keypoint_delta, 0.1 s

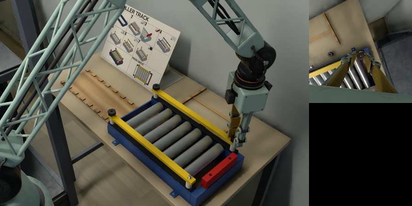R 282 856 820, -1 100 1, 20 1 -98, 38. Camera 990, 0 65 76, 100 0 0

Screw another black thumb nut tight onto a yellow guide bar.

R499500499483500492521500508
